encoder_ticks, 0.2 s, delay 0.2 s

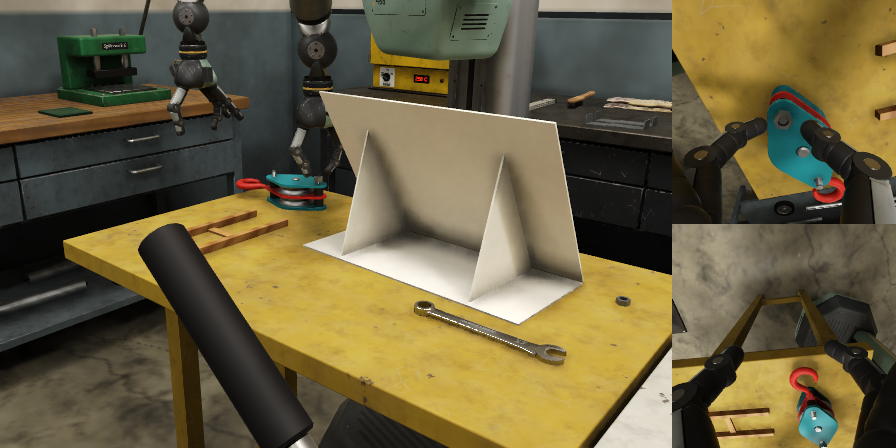R joints 109 55 -122 116 -71 3 -50, 461 -299 1002, 0 0 -100, -94 -33 0, 72, tips 0 -46 145, 23 103 129, 0 44 147, -23 102 129. L joints 96 -1 -114 123 -66 -7 32, 296 -24 947, 0 0 -100, 100 3 0, 29, tips 0 24 145, 23 -102 129, 0 -23 146, -23 -102 129. Torso joints 832. Base. Camera 864 1139 1263, -44 -84 -32, -89 46 0
3289,2670,666,3369,1239,2079,1474,72,0,-46,145,23,103,129,0,44,147,-23,102,129,3146,2039,755,3445,1292,1967,2415,29,0,24,145,23,-102,129,0,-23,146,-23,-102,129,832,0,0,2048

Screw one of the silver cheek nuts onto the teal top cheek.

3297,2671,664,3372,1237,2084,1476,72,0,-46,145,23,102,129,0,44,147,-23,103,130,3118,2055,785,3443,1252,1962,2977,29,0,24,145,23,-102,129,0,-23,146,-23,-103,129,828,0,0,2048
